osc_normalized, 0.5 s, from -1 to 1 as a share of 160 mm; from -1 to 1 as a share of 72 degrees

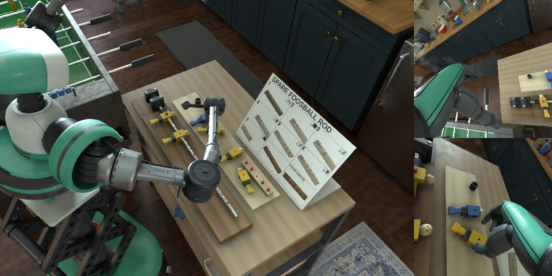R 568 -226 857, 0 0 -100, 83 56 0, 27, tips 15 18 125, 15 76 126, 6 43 74, -10 40 66, -21 39 60. L 509 65 1269, 0 0 -100, -100 0 0, 96, tips 15 12 123, 21 -106 124, 4 -106 125, -13 -107 122, -28 -104 102. Base. Camera -204 -790 1890, 51 39 -77, 60 -80 0

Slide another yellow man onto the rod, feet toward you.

[0.008, -0.007, -0.058, 0.000, 0.000, 0.000, 0.44, 0.000, 0.000, 0.000, 0.000, 0.000, 0.000, 0.000, 0.000, 0.000, 0.000, 0.000, 0.000, 0.000, 0.000, 0.000, 0.000, 0.000, 0.000, 0.000, 0.000, 0.000, -1.00, 0.000, 0.000, 0.000, 0.000, 0.000, 0.000, 0.000, 0.000, 0.000, 0.000, 0.000, 0.000, 0.000, 0.000, 0.000, 0.000, 0.000, 0.000]
